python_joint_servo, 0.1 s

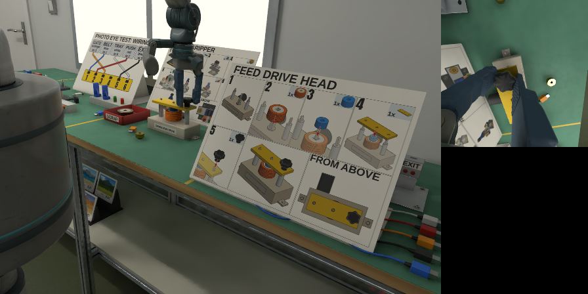R joints -2 47 100 0 32 -58, 592 23 115, 0 0 -100, -87 49 0, 34. Torso joints 306. Base. Camera -149 -643 364, 77 53 -37, 59 -81 6
arm.servo_j([-0.040, 0.821, 1.754, 0.002, 0.562, -1.015])
arm.gripper.move(0.034)
torso.move(0.306)
base.move(0.000, 0.000, 0.000)

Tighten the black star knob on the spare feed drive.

arm.servo_j([-0.040, 0.823, 1.751, 0.001, 0.564, -0.944])
arm.gripper.move(0.028)
